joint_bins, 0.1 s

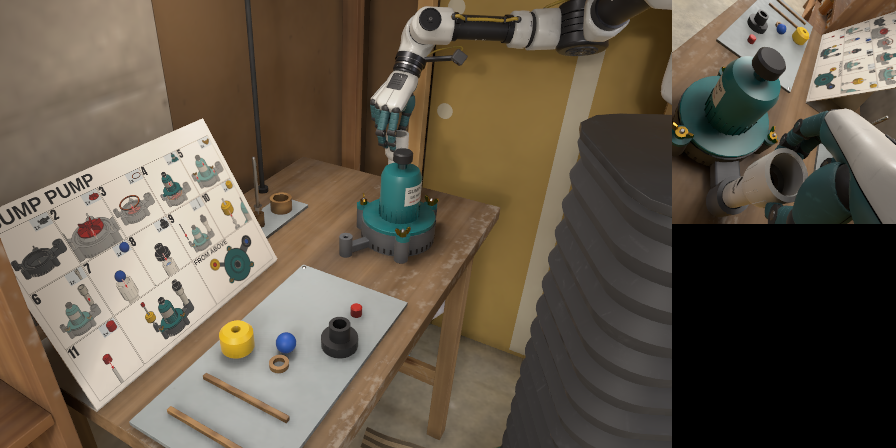R joints -1 61 97 92 -71 -58, 390 -429 966, 0 -1 -100, 51 86 -1, 38, tips 11 22 123, 24 76 125, 6 74 124, -9 40 62, -21 39 56. Torso joints 462. Base. Camera 441 643 1410, 6 -85 -52, -100 -7 0

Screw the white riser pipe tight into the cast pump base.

109 141 139 117 157 165 60 128 123 130 128 131 130 128 130 130 128 128 128 128 128 128 128 128 128 128
